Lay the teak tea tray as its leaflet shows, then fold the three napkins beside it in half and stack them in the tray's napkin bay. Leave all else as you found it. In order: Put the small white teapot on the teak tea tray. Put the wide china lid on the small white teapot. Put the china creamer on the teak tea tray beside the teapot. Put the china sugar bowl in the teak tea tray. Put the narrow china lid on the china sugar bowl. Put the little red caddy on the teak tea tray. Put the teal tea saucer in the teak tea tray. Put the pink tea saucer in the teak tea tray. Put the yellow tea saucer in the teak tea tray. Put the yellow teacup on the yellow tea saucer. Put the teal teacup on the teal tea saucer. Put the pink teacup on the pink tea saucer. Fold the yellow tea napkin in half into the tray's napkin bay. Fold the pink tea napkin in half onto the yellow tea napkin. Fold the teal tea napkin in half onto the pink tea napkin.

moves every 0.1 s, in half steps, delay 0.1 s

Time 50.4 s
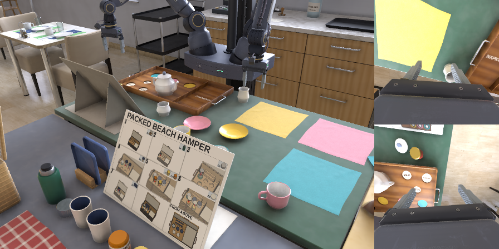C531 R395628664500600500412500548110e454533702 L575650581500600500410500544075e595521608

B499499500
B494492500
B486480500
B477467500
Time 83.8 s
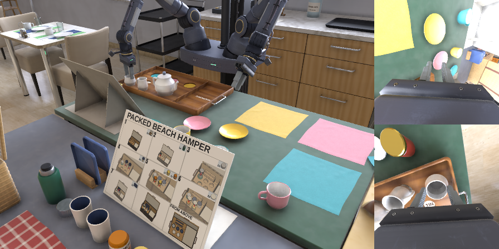C531 R412666663500600499440500580055e440545703 L550641557454577455445436446025e614536619

R501500502500500500500
hold
hold
hold
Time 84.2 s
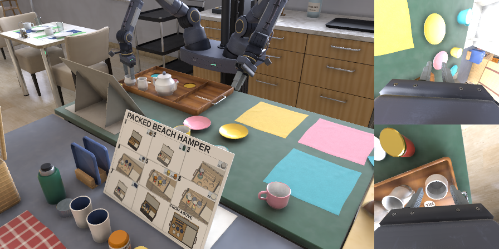C531 R412666663500600500440500580063e440545702 L550641557454577455445436446025e614536619

R501498502500500500507
hold
hold
hold
hold
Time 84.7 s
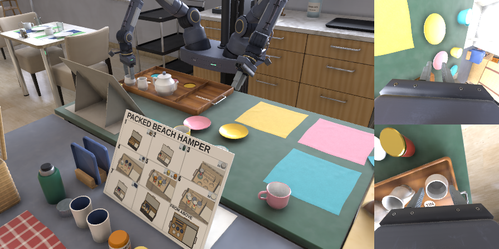C531 R412666663500600500440500580070e440545702 L550641557454577455445436446025e614536619

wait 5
R501488502
R501474502
R501458502
R501446502
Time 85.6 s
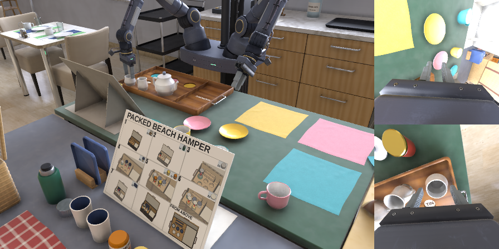C531 R412662663500600500440500580070e442542704 L550641557454577455445436446025e614536619

R500436497
R500434487500500500496
R500446472500498500500
R502462455500494500490
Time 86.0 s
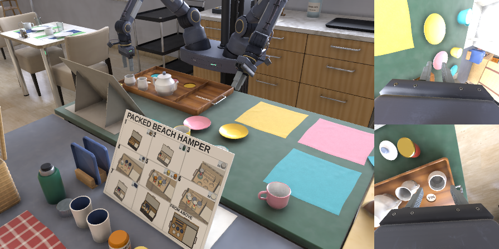C531 R412650661499600500440500580070e446537707 L550641557454577455445436446025e614536619

R501480438500492500500
R502492423500490500486
R503500418500490500500
R505502417500490500494
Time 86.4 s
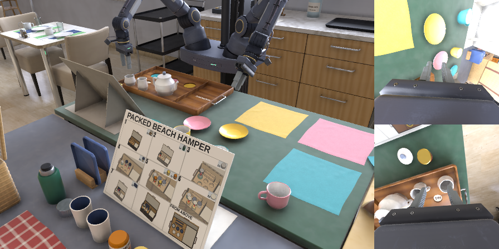C531 R412646647500600500435500576053e446541699 L550641557454577455445436446025e614536619

R505504417500490500500
R503504418500490500493
R501508419500490500500
R501516425500492500500
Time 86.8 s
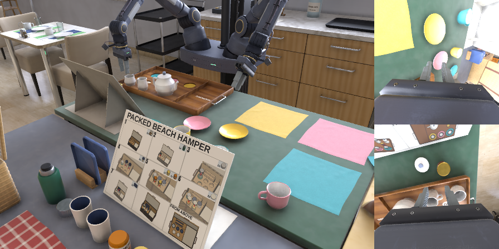C531 R413648628500600500430500571040e445549687 L550641557454577455445436446025e614536619

R502534439498494501500
R502548458
R499554473
R499552483
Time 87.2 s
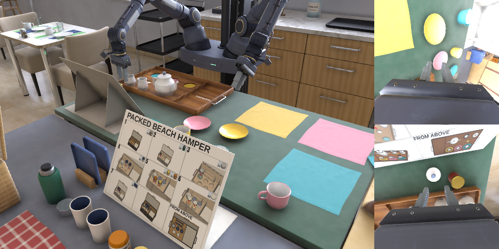C531 R413657617500600500428500569040e445559678 L550641557454577455445436446025e614536619

R500544490
R499532493
R499516498
hold
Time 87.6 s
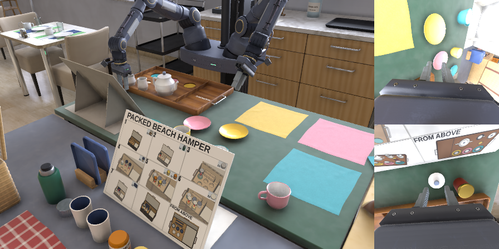C531 R413664615500600500428500569040e444564675 L550641557454577455445436446025e614536619

hold
R500498503
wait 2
R500504503
R500510503499498498503
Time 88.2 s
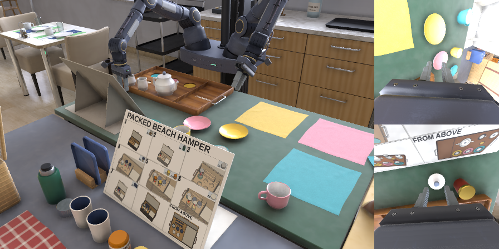C531 R413664615499600500428500569040e444564675 L550641557454577455445436446025e614536619

R498516501
R500520500500500500496
R501528502
R501532502500500500493
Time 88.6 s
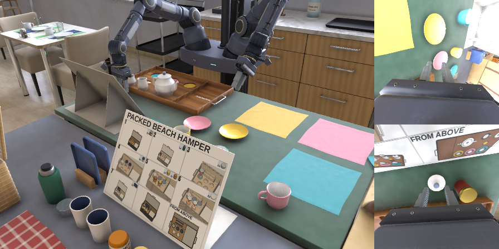C531 R413669615500600500427500569043e443567674 L550641557454577455445436446025e614536619

R500530503
R500526503
R498518501
R500512503
